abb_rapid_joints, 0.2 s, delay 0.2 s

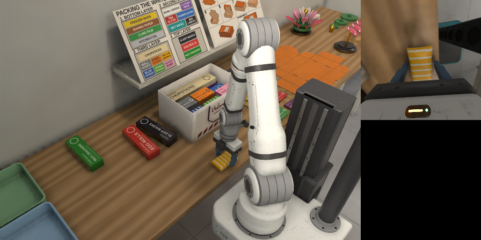R joints 122 28 142 -1 11 62, -109 -275 26, 0 1 -100, 6 100 1, 70. Torso joints 481. Base. Camera 620 241 986, -52 -55 -65, -73 68 0
MoveAbsJ [121.5,27.9,141.7,-0.6,10.9,62.3], vmax, fine, tool0;
g_MoveTo 69.8;
Set_torso [480.6];
Set_base [0.0,0.0,0.0];

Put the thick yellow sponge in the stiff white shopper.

MoveAbsJ [121.4,28.1,141.7,-0.5,10.5,62.3], vmax, fine, tool0;
g_MoveTo 49.8;
